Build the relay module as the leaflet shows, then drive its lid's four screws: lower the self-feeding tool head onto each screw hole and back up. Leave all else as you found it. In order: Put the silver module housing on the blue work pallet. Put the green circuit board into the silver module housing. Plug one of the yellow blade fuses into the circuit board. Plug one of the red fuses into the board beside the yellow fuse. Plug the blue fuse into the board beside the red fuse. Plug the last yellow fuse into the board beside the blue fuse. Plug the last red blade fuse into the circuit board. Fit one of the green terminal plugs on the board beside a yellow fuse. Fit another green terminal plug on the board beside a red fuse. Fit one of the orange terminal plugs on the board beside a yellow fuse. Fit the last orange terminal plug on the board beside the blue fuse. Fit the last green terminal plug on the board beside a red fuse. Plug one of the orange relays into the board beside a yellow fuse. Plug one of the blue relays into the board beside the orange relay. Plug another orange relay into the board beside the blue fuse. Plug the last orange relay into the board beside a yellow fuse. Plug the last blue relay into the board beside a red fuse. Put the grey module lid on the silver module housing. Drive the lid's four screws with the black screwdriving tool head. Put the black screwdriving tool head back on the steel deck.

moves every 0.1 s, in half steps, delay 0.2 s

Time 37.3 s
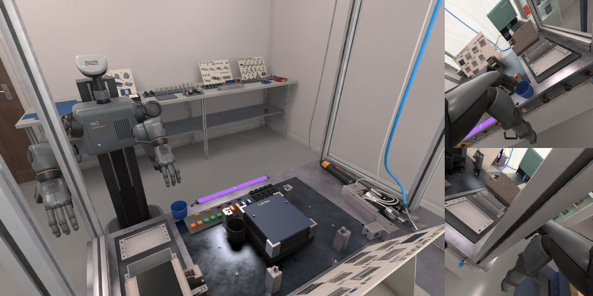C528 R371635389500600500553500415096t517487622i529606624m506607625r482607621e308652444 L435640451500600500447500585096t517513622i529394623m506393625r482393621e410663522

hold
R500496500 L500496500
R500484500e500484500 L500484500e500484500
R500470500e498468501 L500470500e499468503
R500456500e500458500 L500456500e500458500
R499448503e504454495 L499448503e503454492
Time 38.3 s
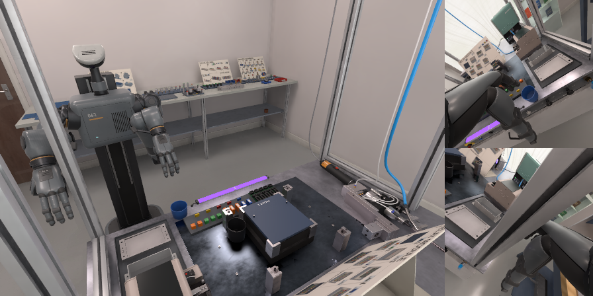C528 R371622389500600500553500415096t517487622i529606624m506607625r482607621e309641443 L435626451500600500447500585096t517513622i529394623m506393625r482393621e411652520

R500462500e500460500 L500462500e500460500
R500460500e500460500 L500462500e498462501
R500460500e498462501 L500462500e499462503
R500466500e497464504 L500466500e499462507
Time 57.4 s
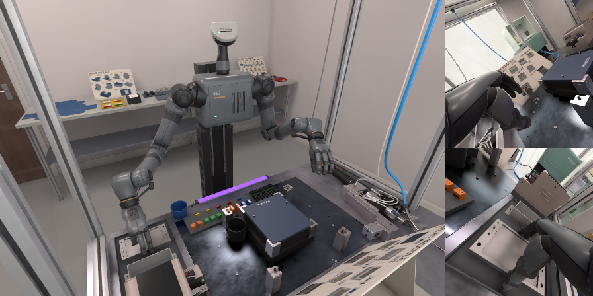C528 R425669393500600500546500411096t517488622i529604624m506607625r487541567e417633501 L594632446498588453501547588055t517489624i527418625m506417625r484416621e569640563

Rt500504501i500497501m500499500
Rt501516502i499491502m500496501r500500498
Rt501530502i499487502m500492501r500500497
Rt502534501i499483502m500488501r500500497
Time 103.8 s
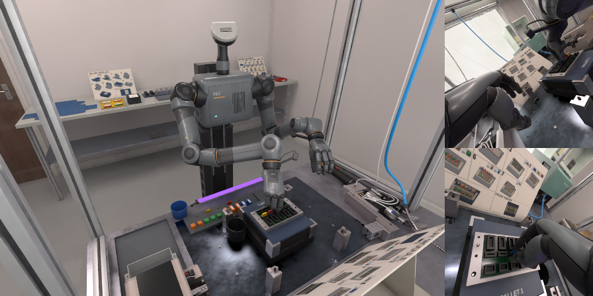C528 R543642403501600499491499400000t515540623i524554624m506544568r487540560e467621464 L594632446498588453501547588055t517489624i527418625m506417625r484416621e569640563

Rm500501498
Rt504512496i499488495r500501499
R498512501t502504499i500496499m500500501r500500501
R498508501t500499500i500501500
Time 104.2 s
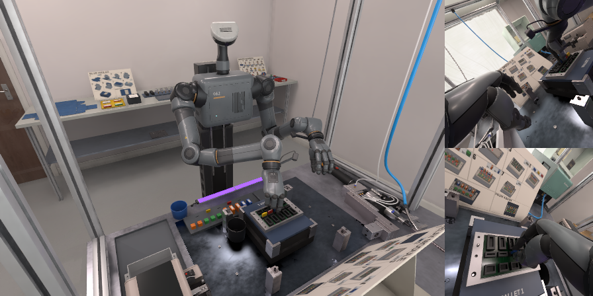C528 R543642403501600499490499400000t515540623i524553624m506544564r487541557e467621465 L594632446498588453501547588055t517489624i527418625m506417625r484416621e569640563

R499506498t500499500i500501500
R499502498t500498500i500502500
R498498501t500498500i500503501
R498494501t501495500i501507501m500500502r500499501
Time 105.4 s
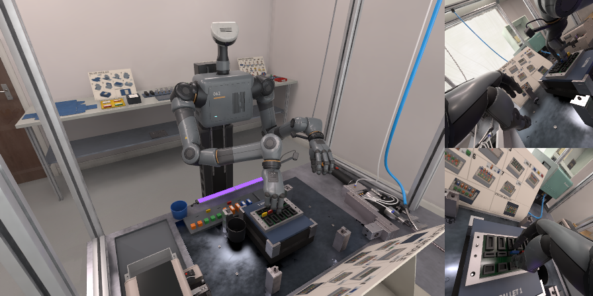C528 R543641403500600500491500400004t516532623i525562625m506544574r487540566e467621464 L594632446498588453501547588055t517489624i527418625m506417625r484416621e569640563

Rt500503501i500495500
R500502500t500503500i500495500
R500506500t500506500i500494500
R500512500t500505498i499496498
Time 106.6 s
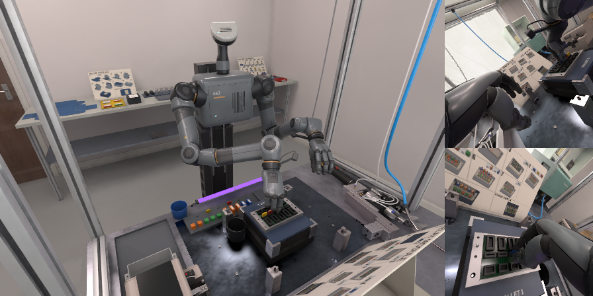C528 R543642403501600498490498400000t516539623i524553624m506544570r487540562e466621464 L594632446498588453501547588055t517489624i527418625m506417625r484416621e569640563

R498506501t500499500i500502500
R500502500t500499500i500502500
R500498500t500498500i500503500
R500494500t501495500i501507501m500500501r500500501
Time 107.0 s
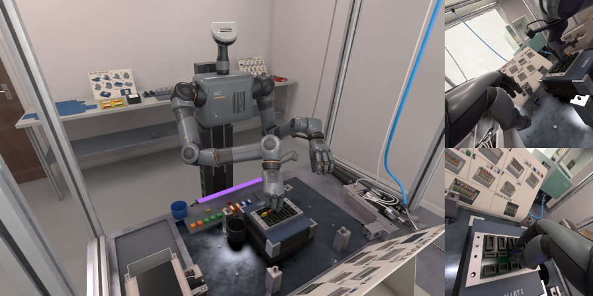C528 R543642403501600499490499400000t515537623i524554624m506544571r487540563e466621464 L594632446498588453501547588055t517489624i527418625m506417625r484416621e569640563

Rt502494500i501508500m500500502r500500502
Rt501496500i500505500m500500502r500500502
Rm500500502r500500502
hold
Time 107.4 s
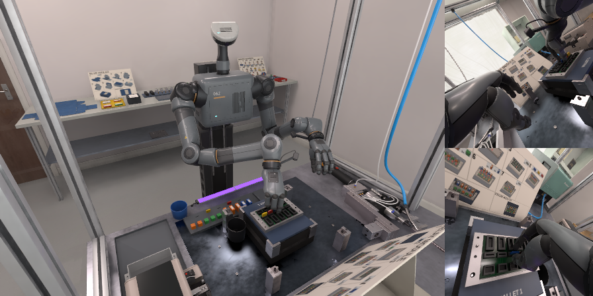C528 R543641403500600500490500400002t516533623i525560625m506544573r487540565e466620464 L594632446498588453501547588055t517489624i527418625m506417625r484416621e569640563

Rt500503500i500499500m500500501
Rt500505500i499496500
hold
Rt500504500i499496500
Rt500504500i499496500
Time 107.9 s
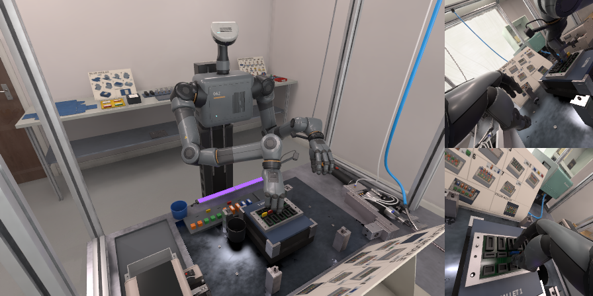C528 R543641403500600500490500400002t517533623i525561625m506544575r487540566e466620464 L594632446498588453501547588055t517489624i527418625m506417625r484416621e569640563

R500502500t500504500i499496500
R500506500t500499500i499496500
R500512500i500495500
R500516500t501506498i499496498
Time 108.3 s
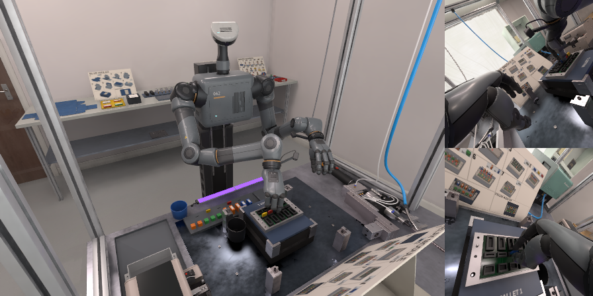C528 R543641403500600500491500400000t516537624i524556625m506544575r487540566e466620464 L594632446498588453501547588055t517489624i527418625m506417625r484416621e569640563

R500516500t502513496i499493496m500500497r500500497
R501516502t503518494i499489494
Rt503518494i499486494m500500497r500500497
Ri499486494m500500497r500500497
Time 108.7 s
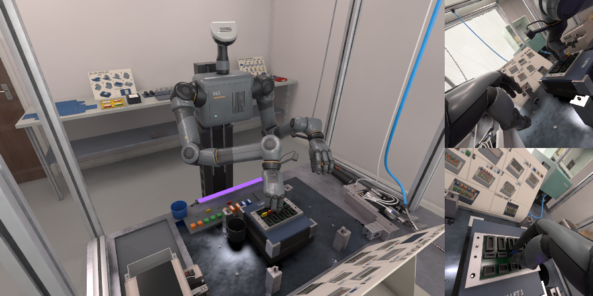C528 R543642403501600499490499400000t516538623i524553624m506544574r487540566e466620464 L594632446498588453501547588055t517489624i527418625m506417625r484416621e569640563

Rt503512496i499489495r500500498
R500512500t501504499i500496499m500500501r500500501
R500508500t500499500i500501500
R500504500t500498500i500502500
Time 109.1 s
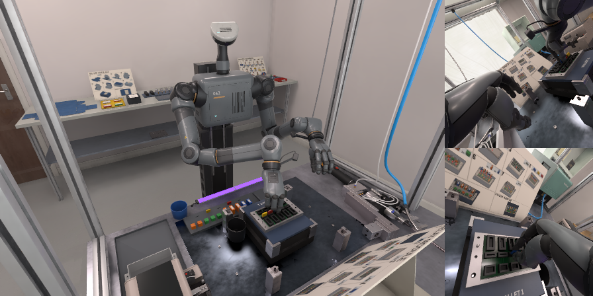C528 R543642403501600498490499400000t515539623i524553624m506544570r487540562e466621464 L594632446498588453501547588055t517489624i527418625m506417625r484416621e569640563

R498502501t500498500i500503500
R498496501t500498500i500503500
R498492501t501496499i501505500
R500494500
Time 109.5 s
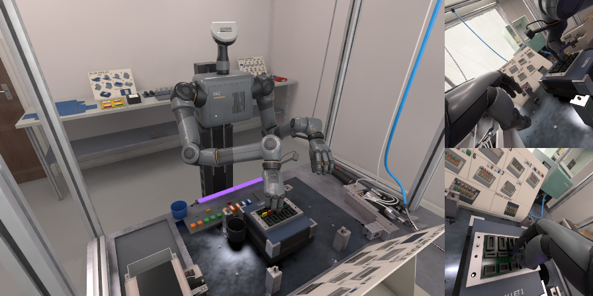C528 R543642403500600499491499400000t515537623i524554624m506544572r487540564e466621464 L594632446498588453501547588055t517489624i527418625m506417625r484416621e569640563

Rt501497500i500504500m500500502r500500501
Rt501498501i500503501r500500502
Rt501498501m500500502r500500502
Rt501502501i500500501m500500502r500500502
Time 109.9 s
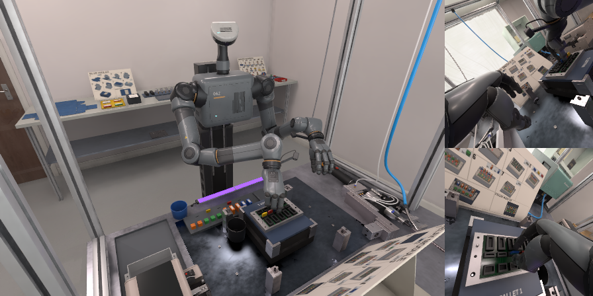C528 R543641403500600500491500400002t516533623i525559624m506544572r487540564e467620464 L594632446498588453501547588055t517489624i527418625m506417625r484416621e569640563

Rt501505500i500496500
Ri499495500
Rt500505500i500495500
Rt500504500i500495500
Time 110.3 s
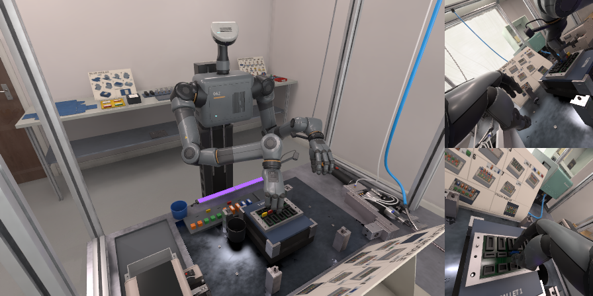C528 R543641403500600500491500400000t517535624i525559625m506544575r487540566e467620464 L594632446498588453501547588055t517489624i527418625m506417625r484416621e569640563

Rt500499500i500495500
Rt500502499
Rt501508497i500493496m500500498r500500499
Rt502516495i499488494m500500497r500500497
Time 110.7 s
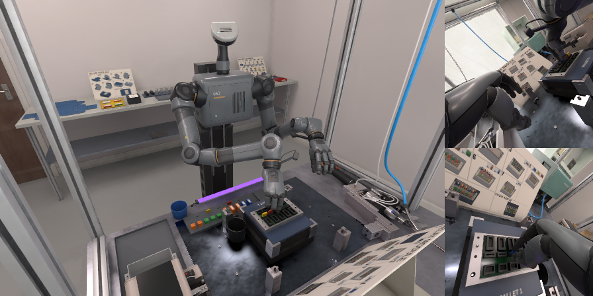C528 R543641403500600500491500400000t517536624i524555626m506544575r487540566e467620464 L594632446498588453501547588055t517489624i527418625m506417625r484416621e569640563

R500502500t503519493i499485492
R498506501m500500497r500500497
R498512501t503516494m500500497r500500497
R498518501i499485493m500500497r500500497
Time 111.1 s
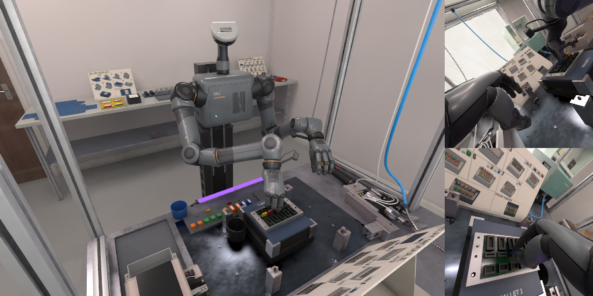C528 R543641403500600500491500400000t516539623i524553624m506544572r487540564e467620464 L594632446498588453501547588055t517489624i527418625m506417625r484416621e569640563

R498518501m500500497r500500497
Rm500500497r500500497
hold
Rm500500497r500501498
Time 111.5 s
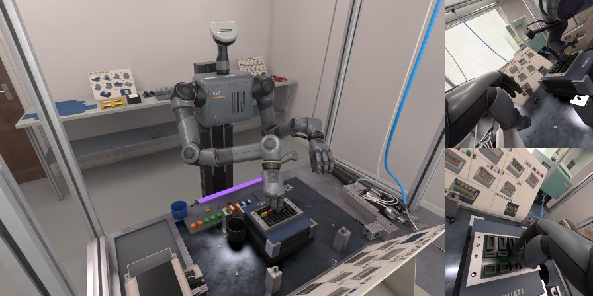C528 R543642403501600499490499400000t515540623i524553624m506544568r487540560e466621464 L594632446498588453501547588055t517489624i527418625m506417625r484416621e569640563

Rt504512496i499489495m500500498
R498510501t501504499i500496499m500500501r500500501
R498506501t500499500i500501500
R499502498t500499500i500501500
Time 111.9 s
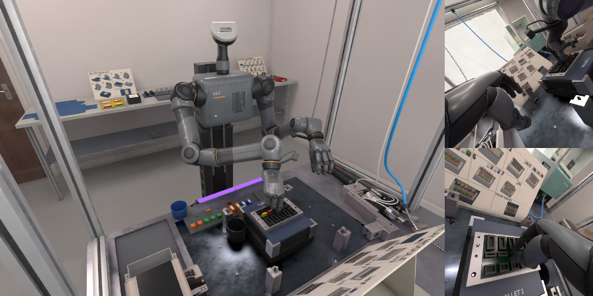C528 R543642403501600499490499400000t515540623i524553624m506544565r487541558e466621464 L594632446498588453501547588055t517489624i527418625m506417625r484416621e569640563

R499500498t500498500i500502500
R498494501t500498500i500502500
R498486501t501496500i501505500m500500501r500500501
R500474500t501495500i500506500m500500504r500500504
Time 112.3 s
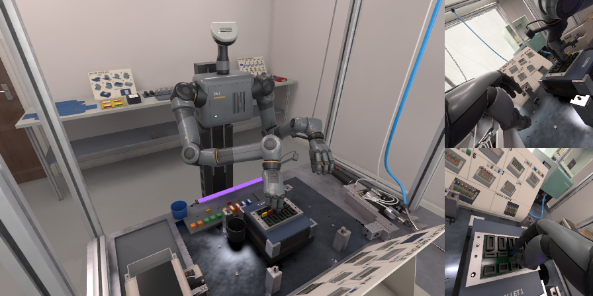C528 R543642403500600500491500400000t515537623i524555624m506544567r487540559e467621464 L594632446498588453501547588055t517489624i527418625m506417625r484416621e569640563

R496466502t502496500m500500505r500500505
R472476512i500503501m500500505r500500505
R442496523r500500504
R419508531m500500502e429530519
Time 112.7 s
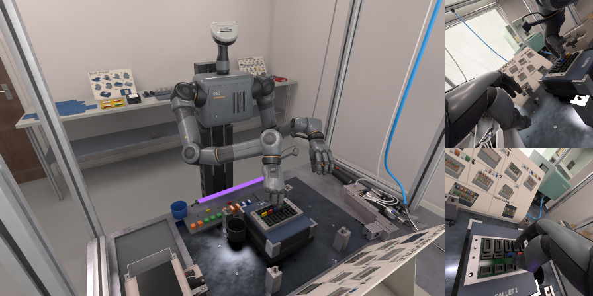C528 R542636404500600500491500400003t516532623i525561624m506544572r487540563e467620463 L594632446498588453501547588055t517489624i527418625m506417625r484416621e569640563

R408508535t500499501
R404508537m500500501
R402508538
R404512537
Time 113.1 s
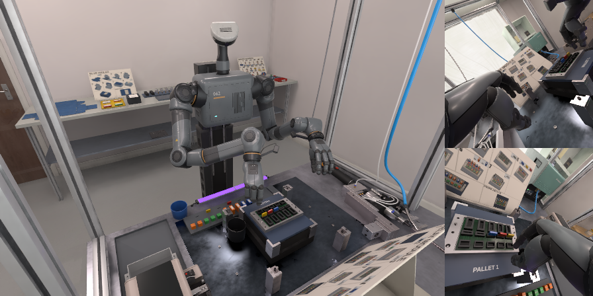C528 R524637411501600499491499400005t517531623i525562625m506544574r487540566e453626468 L594632446498588453501547588055t517489624i527418625m506417625r484416621e569640563

R404516537
R406520536
R408526535e413500562
R412536535e414494568
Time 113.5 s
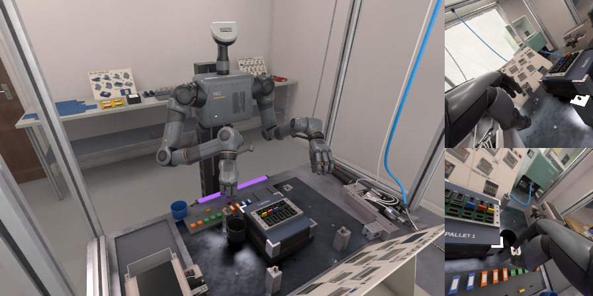C528 R503640419501600499491499400005t516531624i525562625m506544575r487540567e434631479 L594632446498588453501547588055t517489624i527418625m506417625r484416621e569640563

R420548533e420490576
R437560526e436486572
R453566518e452486559
R472558510
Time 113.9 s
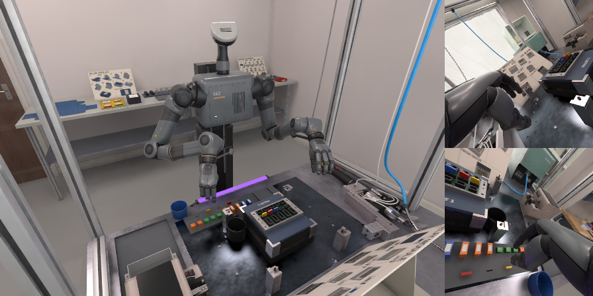C528 R484649426500600499491499400005t516531624i525562625m506544575r487540567e415630494 L594632446498588453501547588055t517489624i527418625m506417625r484416621e569640563

R488542504
R498524501
hold
hold
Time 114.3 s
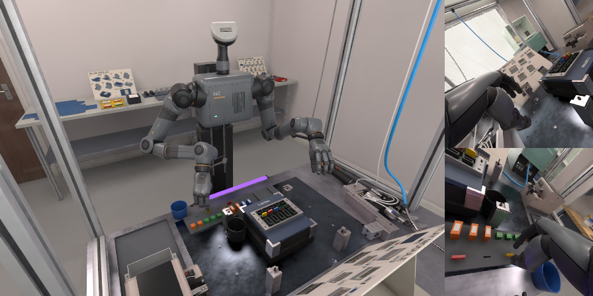C528 R479660428500600500491500400005t516531624i525562625m506544575r487540567e408628503 L594632446498588453501547588055t517489624i527418625m506417625r484416621e569640563

hold
R502510499
R504520500
R503522501
R500518500
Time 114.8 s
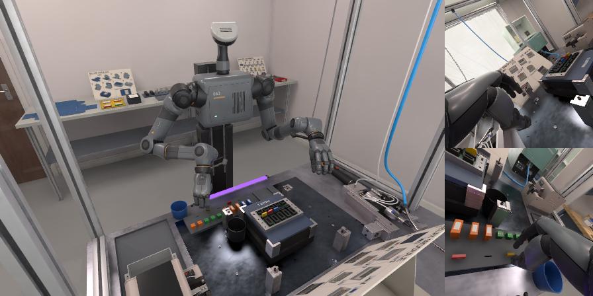C528 R479662428500600500491500400005t516531624i525562625m506544575r487540567e408628504 L594632446498588453501547588055t517489624i527418625m506417625r484416621e569640563

R500510500
hold
R500500500
hold
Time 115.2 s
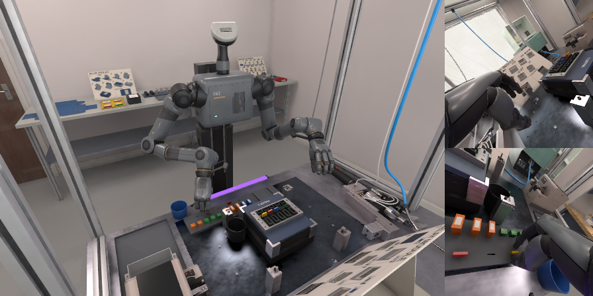C528 R480665428500600500490500400005t516531624i525562625m506544575r487540567e409629505 L594632446498588453501547588055t517489624i527418625m506417625r484416621e569640563

Rt501504500i500497500
Rt500506500i499495500
Rt500506500i499494500
Rt500506500i500494500
Rt500506500i499494500
Rt500502499
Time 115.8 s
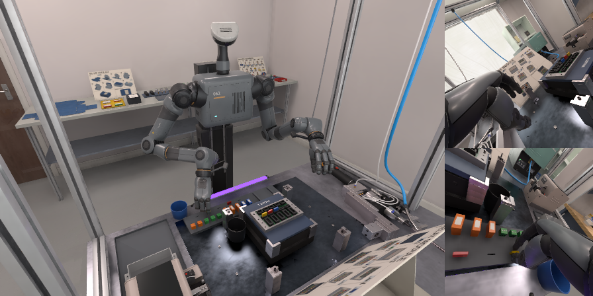C528 R480665428500600500491500400000t517536624i524557625m506544575r487540567e409629505 L594632446498588453501547588055t517489624i527418625m506417625r484416621e569640563

Rt501506498i500493497m500500499r500500499
Rt502511495i499488494m500500497r500500497
Rt502515494i499487493
Rm500500497r500500497
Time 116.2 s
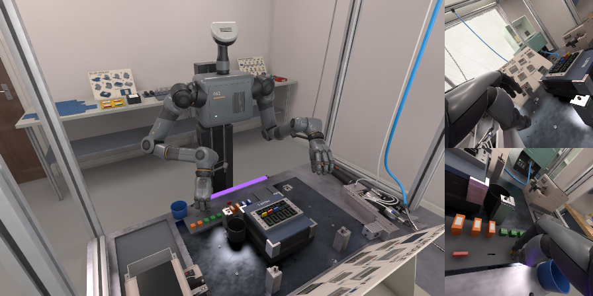C528 R480665428500600500491500400000t516538624i524554626m506544575r487540566e409629505 L594632446498588453501547588055t517489624i527418625m506417625r484416621e569640563

R500498500i499486494m500500497r500500497
R500490500t504513496m500500497r500500497
R500476500m500500497r500500497
R504454498
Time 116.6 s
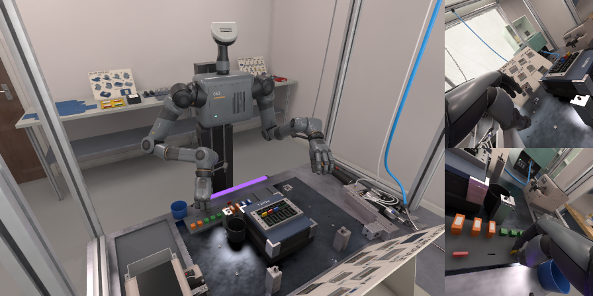C528 R480665428500600500491500400000t515540623i524554625m506544571r487540562e409629505 L594632446498588453501547588055t517489624i527418625m506417625r484416621e569640563

R512436496m500500497r500501497
R535426489e533508447
R560426480m500500497r500501498e557512423
R581442473e578512416
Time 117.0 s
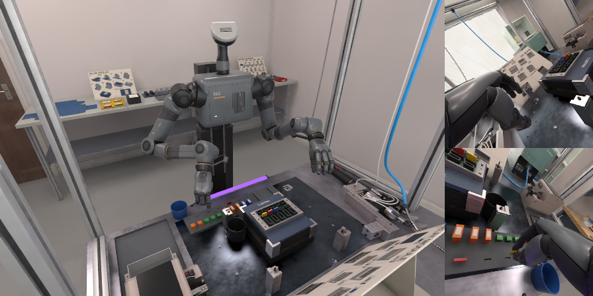C528 R482654427500600499490499400000t515540623i524554625m506544567r487541559e412630498 L594632446498588453501547588055t517489624i527418625m506417625r484416621e569640563

R593464471m500501498r500501499e590508421
R600474470e593502428
R601478469e593494436
R601478469
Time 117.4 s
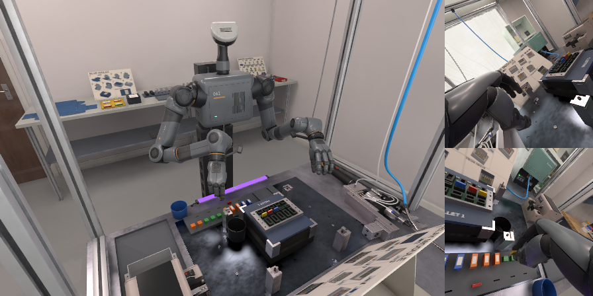C528 R497643422500600500490500400000t515540623i524554625m506544564r487542557e426631485 L594632446498588453501547588055t517489624i527418625m506417625r484416621e569640563

R601478469
R599476469
R599476469
R599476469
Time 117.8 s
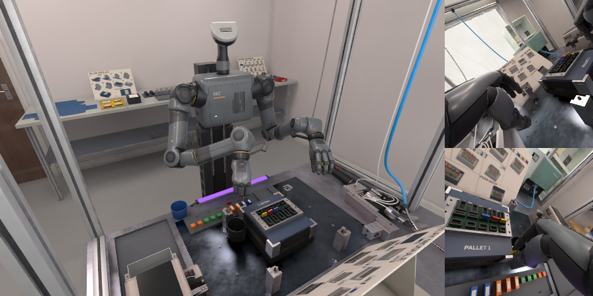C528 R520639415499600500490500400000t515540623i524554625m506545564r486542557e447629472 L594632446498588453501547588055t517489624i527418625m506417625r484416621e569640563

R594482469e577456466
R576502476e549456468
R552520484e525470478
R527526491t506513496i499485494
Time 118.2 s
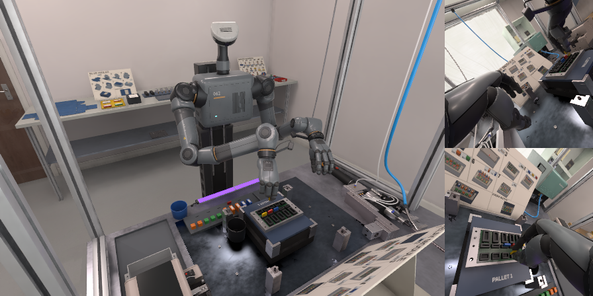C528 R542634408499600500490500400000t515540623i524554625m506545564r486542557e467620464 L594632446498588453501547588055t517489624i527418625m506417625r484416621e569640563

R507524496
R497516499
hold
hold
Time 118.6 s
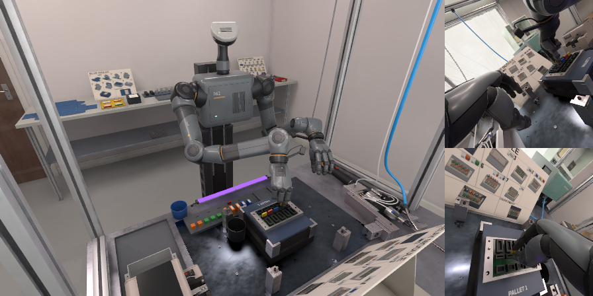C528 R549638406499600500490500400000t516540623i524553625m506545564r486542557e470617461 L594632446498588453501547588055t517489624i527418625m506417625r484416621e569640563

hold
R499502503490504498500
R499504507483510498500
R499508507488508499500
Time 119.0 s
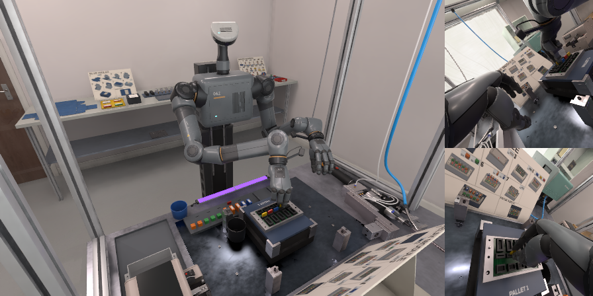C528 R549639406500600499490499401000t516540624i524553625m506545564r486542557e470617462 L594632446498588453501547588055t517489624i527418625m506417625r484416621e569640563

R499510503
R500512500
R500516500
R500520500
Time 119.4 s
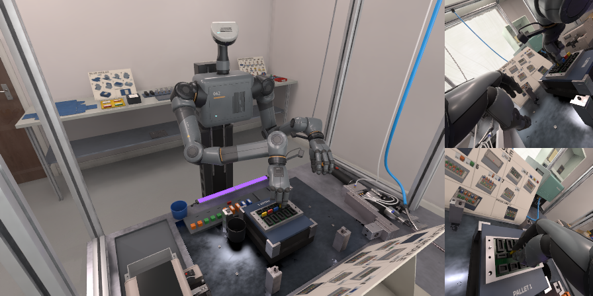C528 R549640407501600491486491401000t516540623i524553625m506545564r486542557e469619463 L594632446498588453501547588055t517489624i527418625m506417625r484416621e569640563

R499524498
hold
hold
R500510500t504510497i499489496
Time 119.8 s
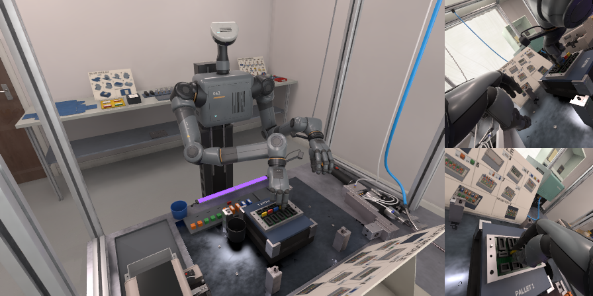C528 R549642407501600491486491401000t516540623i524553625m506545564r486542557e469619463 L594632446498588453501547588055t517489624i527418625m506417625r484416621e569640563

R500506500t502503499i500496499
R501502497t500499500i500501500
R501500497t500498500
R500496500t500498500i500502500
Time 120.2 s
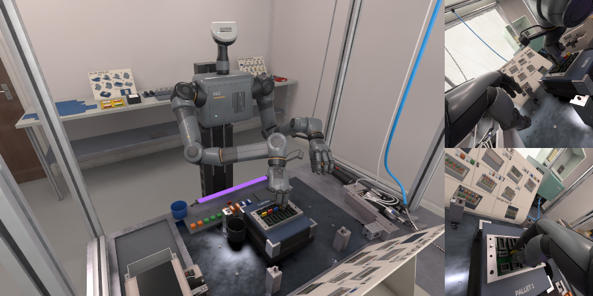C528 R549642407501600491486491401000t516539624i524554625m506545564r486542557e469619463 L594632446498588453501547588055t517489624i527418625m506417625r484416621e569640563

R500488500t500498500i500502500
R500472500t501495500i501506500m500500502r500499502
R495462503t501494500i500506500m500499506r500499505
R474478518m500500506r500498506
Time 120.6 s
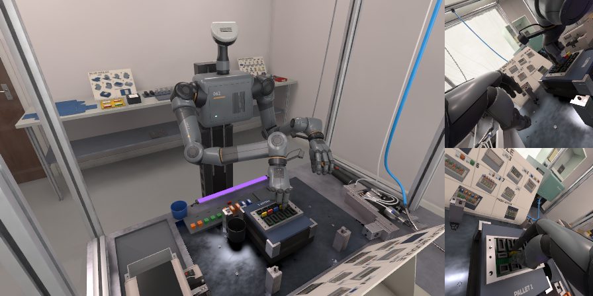C528 R549640407500600492486492401000t515536624i524556625m506545564r486542557e469619463 L594632446498588453501547588055t517489624i527418625m506417625r484416621e569640563

R450498533503498501500t501498500m500500506r500499506e453522509
R430508548504498500500m500500505r500499505e434530516
R417510557505498502500m500500504
R414512561505498502500m500500503r500500502
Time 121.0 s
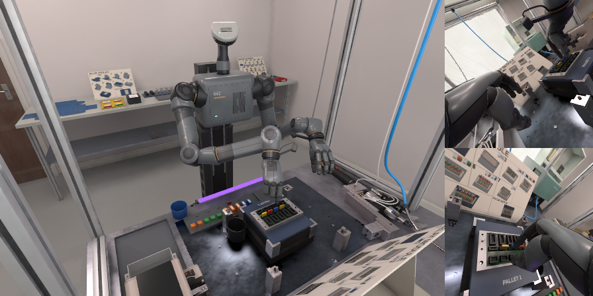C528 R542636412501600492487493401005t516531624i525562625m506544571r487540564e465621464 L595632446498588453501547588055t517489624i527418625m506417625r484416621e569640563

R416514560505498502500
R418520559505498502500
R419528556505498502500e416518546
R421538555505498502500
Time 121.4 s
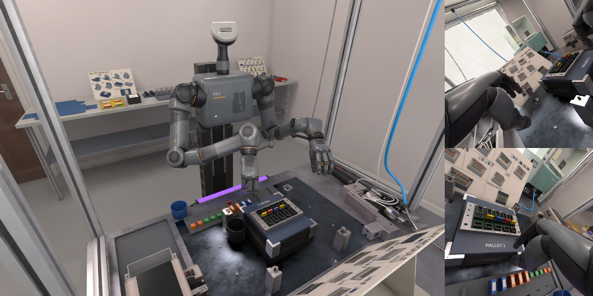C528 R523639425501600496489496401005t517531624i525562625m506544575r487540566e448628471 L594632446498588453501547588055t517489624i527418625m506417625r484416621e569640563

R428548551505498502500
R443560541504498500500
R459568530
R479558516
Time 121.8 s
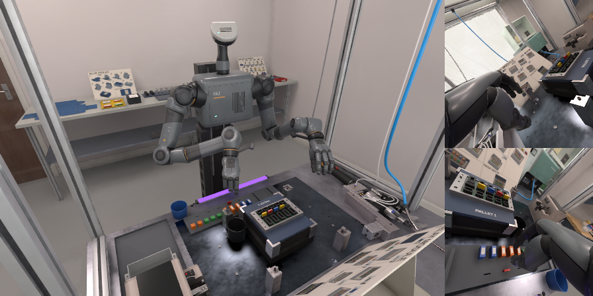C528 R507648436501600499490499400005t517531624i525562625m506544575r487540566e429631483 L594632446498588453501547588055t517489624i527418625m506417625r484416621e569640563

R491544505501500502500
R498524501
R500508500
Re497496495
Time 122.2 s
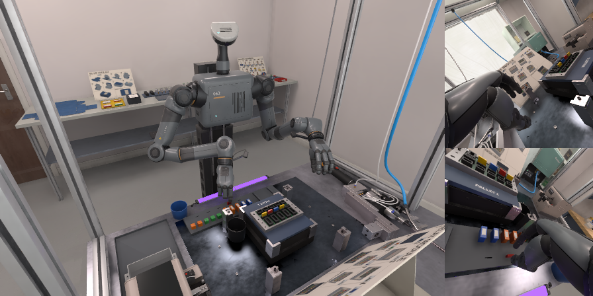C528 R502660439500600500491500400005t517531624i525562625m506544575r487540566e420631491 L594632446498588453501547588055t517489624i527418625m506417625r484416621e569640563

hold
hold
R497512499
R495524498
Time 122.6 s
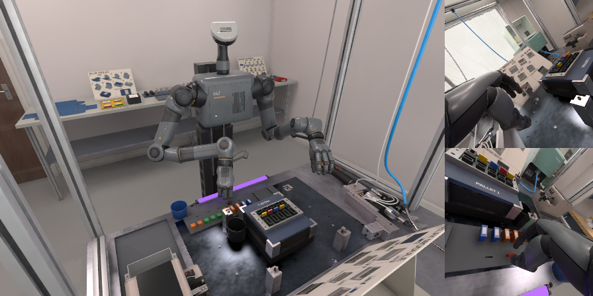C528 R502660439500600500491500400005t517531624i525562625m506544575r487540566e420631490 L594632446498588453501547588055t517489624i527418625m506417625r484416621e569640563

R496524500
R498518501
R500510500
hold
